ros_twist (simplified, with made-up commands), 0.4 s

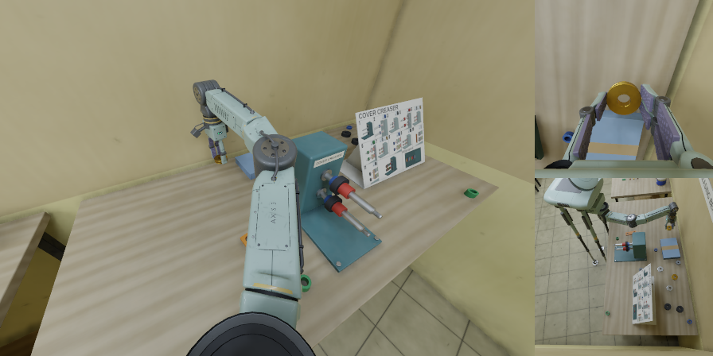R 885 49 100, 0 0 -100, 90 45 0, 52. Base. Head -12 40. Camera 239 -17 505, 75 -15 -64, -20 -98 0

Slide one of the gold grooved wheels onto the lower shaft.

twist: {linear: {x: 0.000, y: 0.000, z: 0.000}, angular: {x: 0.00, y: 0.00, z: 0.00}}
gripper: {position: 0.040}
cmd_vel: {linear: {x: -0.057, y: 0.062}, angular: {z: -0.141}}
head: {pan: 0.00, tilt: 0.00}
